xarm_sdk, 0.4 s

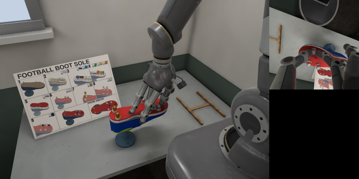R 395 60 193, 1 0 -100, -27 96 0, 10, tips 0 -19 175, 30 102 172, 0 14 177, -30 106 172. Base. Camera -78 331 656, 76 -28 -59, -36 -93 -2
arm.set_servo_cartesian([395.0, 60.0, 192.7, -179.9, 0.6, -164.2])
arm.set_gripper_position(55)
arm.move_thumb(0.0, -19.1, 175.2)
arm.move_index(30.3, 101.9, 172.2)
arm.move_middle(0.0, 14.0, 177.3)
arm.move_ring(-30.3, 105.8, 171.8)
base.move(0.0, 0.0, 0.0)

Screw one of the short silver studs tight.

arm.set_servo_cartesian([395.7, 59.3, 193.3, -179.9, 0.3, -211.6])
arm.set_gripper_position(0)
arm.move_thumb(0.0, -15.1, 173.9)
arm.move_index(30.3, 96.9, 175.2)
arm.move_middle(0.0, 5.4, 174.4)
arm.move_ring(-30.3, 109.4, 169.3)
base.move(0.0, 0.1, 0.0)
